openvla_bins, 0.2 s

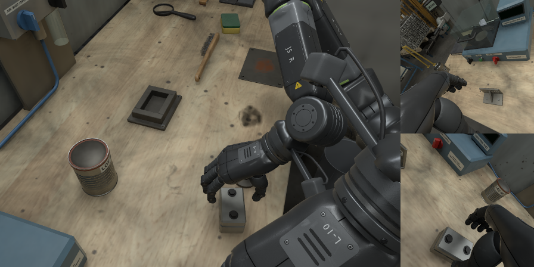R 66 121 608, -2 66 75, -100 -2 -1, 70, tips 15 4 124, 21 90 125, 4 90 125, -12 90 122, -27 92 108. L 56 147 297, -1 66 75, 89 -34 31, 96, tips 15 12 123, 21 -106 124, 4 -106 125, -13 -107 122, -28 -104 102. Camera 627, 2 -66 -75

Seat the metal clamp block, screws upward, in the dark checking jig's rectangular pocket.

128 140 141 128 128 128 187 128 128 128 128 128 128 128 128 128 128 128 128 128 128 128 128 128 128 128 128 128 255 128 128 128 128 128 128 128 128 128 128 128 128 128 128 128
